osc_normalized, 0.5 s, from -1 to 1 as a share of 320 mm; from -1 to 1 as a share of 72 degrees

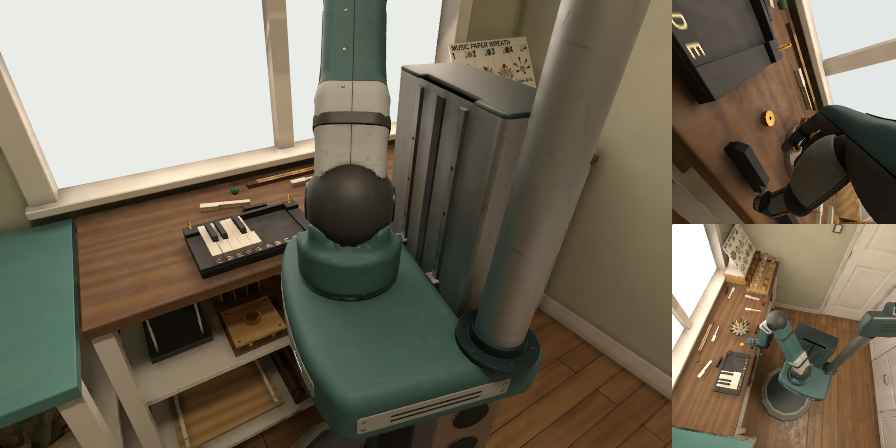R -89 -407 62, -46 -11 -88, 23 -97 0, 39, tips 15 9 124, 15 84 126, 6 44 74. Base. Camera 197 417 574, -23 -81 -54, -96 27 0

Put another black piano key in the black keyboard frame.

[0.002, -0.003, -0.098, -0.002, 0.006, 0.008, 0.56, 0.000, 0.022, 0.000, 0.000, -0.028, 0.000, 0.000, 0.000, 0.000, 0.000, 0.000, 0.001]
